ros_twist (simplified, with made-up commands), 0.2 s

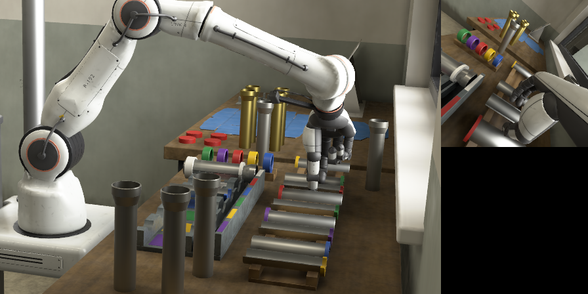R 621 200 45, -1 0 -100, 0 100 0, 56, tips 22 28 177, 34 105 178, 9 105 178, -14 57 94, -30 55 85. Camera 750 -1450 495, -20 95 -23, 97 22 5

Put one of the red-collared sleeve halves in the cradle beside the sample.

twist: {linear: {x: 0.003, y: -0.003, z: -0.040}, angular: {x: 0.00, y: 0.00, z: 0.00}}
gripper: {position: 0.056}
thumb: {thumb_x: 0.000, thumb_y: 0.000, thumb_z: 0.000}
index: {index_x: 0.000, index_y: 0.000, index_z: 0.000}
middle: {middle_x: 0.000, middle_y: 0.000, middle_z: 0.000}
ring: {ring_x: 0.000, ring_y: 0.000, ring_z: 0.000}
little: {little_x: 0.000, little_y: 0.000, little_z: 0.000}
